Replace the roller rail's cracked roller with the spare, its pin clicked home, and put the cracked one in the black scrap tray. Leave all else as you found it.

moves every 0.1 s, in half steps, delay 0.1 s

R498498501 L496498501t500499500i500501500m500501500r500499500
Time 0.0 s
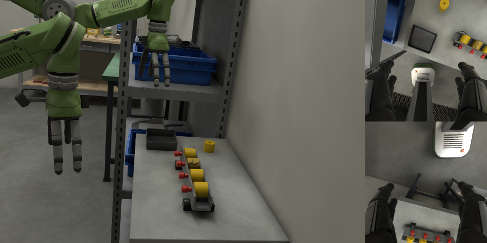C519 R446581413500600500456500590126t518426647i518574647m482574647r482426647e372540419 L486554513500600500543500410126t518574647i518426647m482426647r482574647e412511510

R496498507501494498500t500506500i500494500m500494500r500506500 L494498500t500494500i500506500m500506500r500494500
R492498517500484494500t500512500i500489500m500489500r500511500 L490500501t500488500i500512500m500512500r500488500
R496498501500500500500t500511500i500489500m500489500r500511500 L496498501t500489500i500512500m500512500r500488500
Rt500509499i500490499m500490499r500511499 Lt500491500i500511500m500511500r500489500
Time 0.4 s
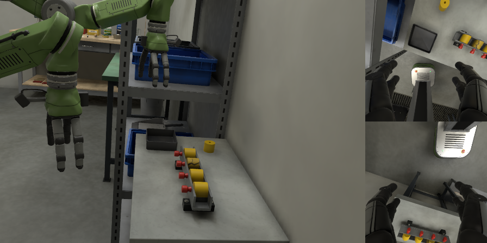C519 R446581414501600500453500588111t518437647i518564647m482564647r482436647e371541419 L486554514500600500543500410110t518563647i518437647m482437647r482563647e411511510

Rt500506500i500489500m500489500r500511500 Lt500494500i500511500m500511500r500489500
Rt500505500i500489500m500489500r500511500 Lt500495500i500511500m500511500r500489500
Rt500506500i500488500m500488500r500512500 Lt500495500i500511500m500511500r500489500
Rt500507500i500489500m500489500r500511500 Lt500493500i500511500m500511500r500489500
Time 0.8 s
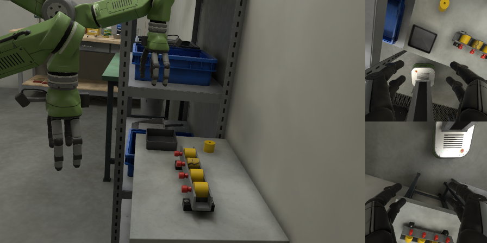C519 R446581414500600501455500589091t518444647i518551647m482551647r482450647e372541419 L486554513500600500543500410090t518556647i518450647m482450647r482550647e412511510

Rt500508500i500489500m500489500r500511500 Lt500492500i500511500m500511500r500489500
Rt500508500i500488500m500488500r500512500 Lt500491500i500512500m500512500r500488500
Rt500508500i500488500m500488500r500512500 Lt500491500i500512500m500512500r500488500
Rt500509500i500488500m500488500r500512500 Lt500491500i500505500m500505500r500495500
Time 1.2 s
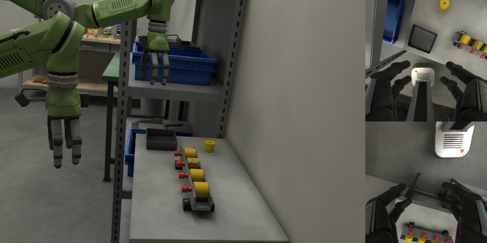C519 R446581414500600501455500589067t518454647i518537647m482537647r482463647e372541419 L486554513500600500543500410066t518545647i518463647m482463647r482537647e411511510

Rt500509500i500488500m500488500r500512500 Lt500492500i500505500m500505500r500495500
Rt500511500i500495500m500495500r500505500 Lt500490500
Rt500512500i500494500m500494500r500506500 Lt500496499i500509498m500509498r500491498
Rt500512500 Lt500484496i500526492m500526492r500474492
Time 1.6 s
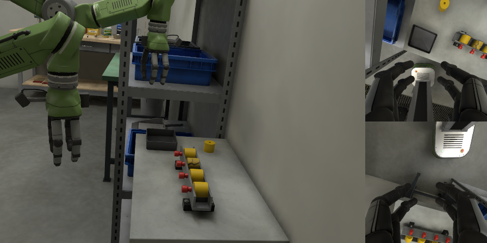C519 R446581414500600501455500589044t518467647i518527647m482527647r482473647e372541419 L486554513500600500543500410050t518535647i518469647m482469647r482531647e412511510

Rt500504499i500491498m500491498r500509498 Lt500498500i500501500m500501500r500499500
Rt500515495i500475491m500475491r500525491 Lt500500501i500492502m500492502r500508502
Rt500501500i500498500m500498500r500502500
Rt500511498i500489497m500489497r500510497
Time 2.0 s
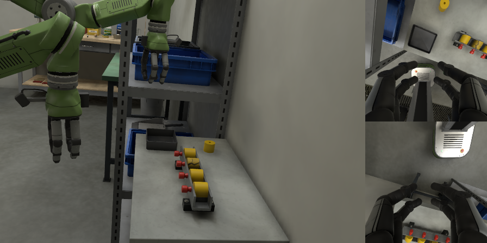C519 R446581414500600501455500589015t518480644i518511642m482511642r482490642e372541419 L486554513500600500543500410045t518532647i518470646m482470646r482530646e411511510

Rt500496502i500513504m500513504r500486504
hold
Rt500495502r500489503
Le498486501
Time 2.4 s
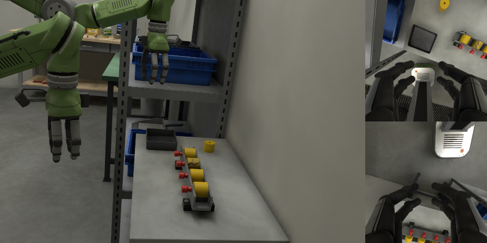C519 R446581414500600501455500589029t518477646i518522646m482522646r482477646e372541419 L486554513500600500543500410048t518532647i518468647m482468647r482532647e411511510

Le496478501
Le494478500
Le496478501
Le496476501
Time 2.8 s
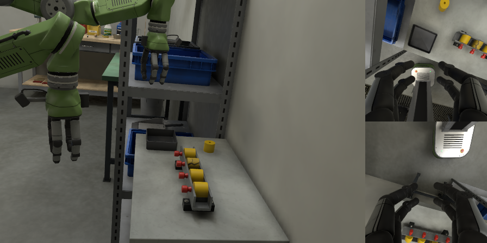C519 R446581414500600501455500589031t518476647i518523646m482523646r482476647e372540419 L486554513500600500543500410048t518532647i518468647m482468647r482532647e410506510

Le496474501
Le496470501
Le496468501
R500498515 L494500500
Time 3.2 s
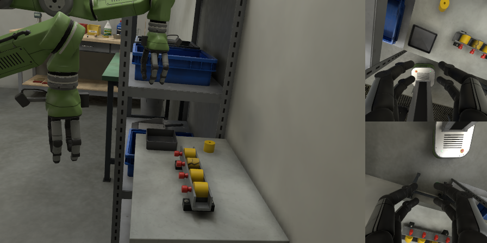C519 R446581414500600501455500589031t518476647i518523646m482523646r482476647e372540419 L486554513500600500543500410048t518532647i518468647m482468647r482532647e409500510

R506498536 L489500499
R508500564497494497500 L485502500
R508500591493486496500 L484504501
R503500612485470492500 L481508499
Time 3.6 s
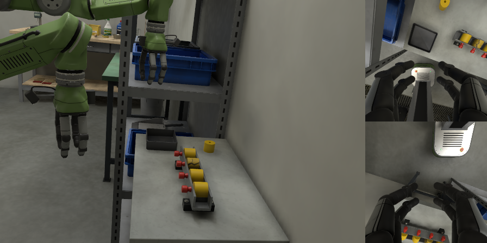C519 R449581426502600497451503587031t518476647i518523646m482523646r482476647e374542418 L484555513500600500543500410048t518532647i518468647m482468647r482532647e407502510

R492500623475452486500 L479506500e485508500
R484500615470442484500 L477506499e483506499
R478500602468438482500 L474508497e481508499
R475500586468436482500 L472512496e479514498
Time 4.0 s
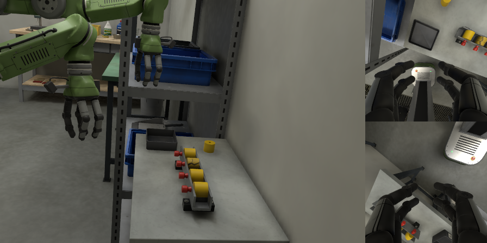C519 R448581448514597481426523563031t518476647i518523646m482523646r482476647e377542417 L481557513500600500543500410048t518532647i518468647m482468647r482532647e404504510

R475502572468436482500 L470512496
R476502559468436482500 L468512497
R476502553468436482500 L466514497
R474502547468436482500 L463516496
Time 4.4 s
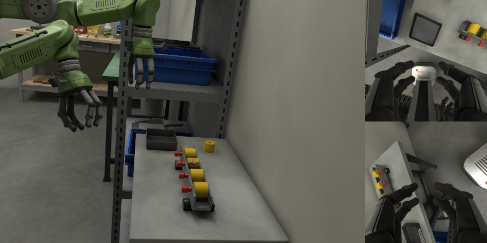C519 R443582464542585469411546507031t518476647i518523646m482523646r482476647e378542418 L474560512500600500543500410048t518532647i518468647m482468647r482532647e397509509

R474502545468436484500 L461518495
R475502543468436484500 L463516494
R474502541468436482500 L463516494
R474502541466436483500 L463516496
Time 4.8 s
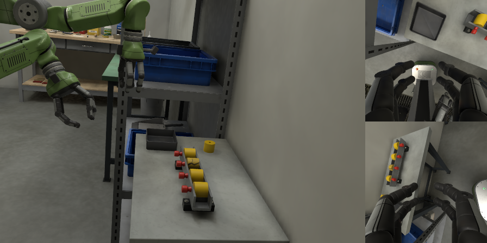C519 R439582474565571475427551455031t518476647i518523646m482523646r482476647e377543415 L466564511500600500543500410048t518532647i518468647m482468647r482532647e390515509

R476502540466438483500 L465516496
R476502538468438482500 L470514496
R475502536468436482500 L472512496
R477502536468436482500 L474510495
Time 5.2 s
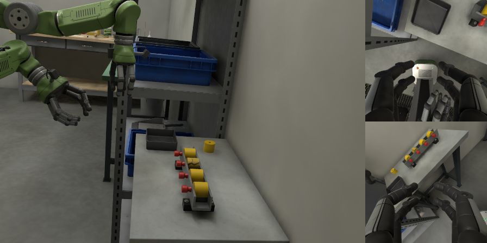C519 R435582483582557493464540416031t518476647i518523646m482523646r482476647e378544410 L459567511500600500543500410048t518532647i518468647m482468647r482532647e383519509

R477502534468436482500 L476510495
R476502532466436483500 L480508497
R479500533468438484500 L480508497
R480500533471444486500 L483506499
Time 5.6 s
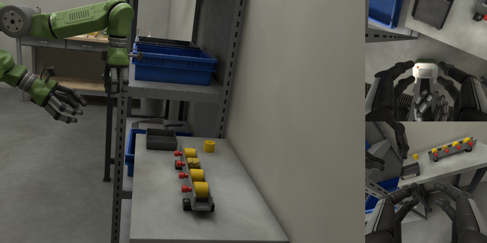C519 R430582491585549520512518402031t518476647i518524646m482523646r482476647e379543403 L455569510500600500543500410048t518532647i518468647m482468647r482532647e379521508

R483500526475450486500 L487504498
R487500518481460491500 L489504499
R491500513488472493500 L489504499
R494500508493486496500
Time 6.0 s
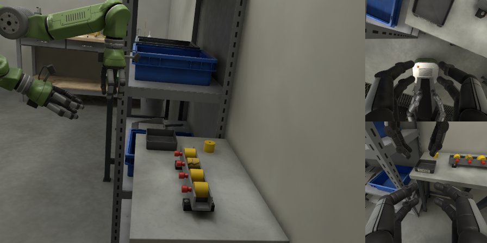C519 R428582496581547536540502408031t518476647i518523646m482523646r482476647e379542398 L453570510500600500543500410048t518532647i518468647m482468647r482532647e378522508

hold
R498498501500498500500
hold
hold
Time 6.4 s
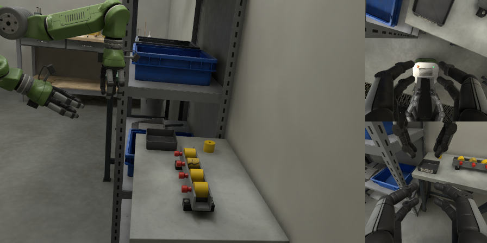C519 R427582497579547539544500410031t518476647i518523646m482523646r482476647e379542397 L453570510500600500543500410048t518532647i518468647m482468647r482532647e377522508

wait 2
L496498499
R496498499
L496498499
hold
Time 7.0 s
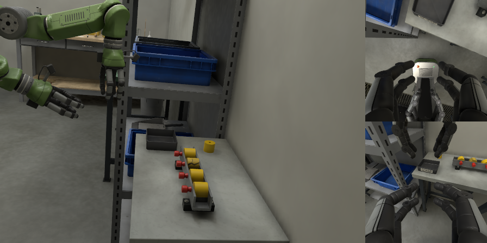C519 R427582497579547539544500410031t518476647i518523646m482523646r482476647e379542397 L452570510500600500543500410048t518532647i518468647m482468647r482532647e377522508

hold
hold
B504499496
B513495486
B524491473
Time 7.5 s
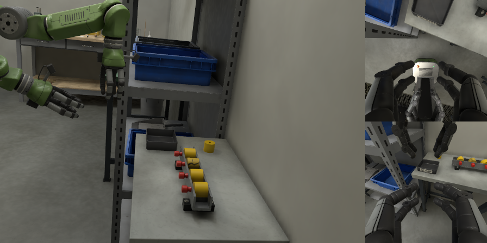C519 R428582497580547538543499410031t518476647i518523646m482523646r482476647e379542397 L453570509500600500542500409048t518532647i518468647m482468647r482532647e377522508

B534486462
B542483454
B548480447
B550479444
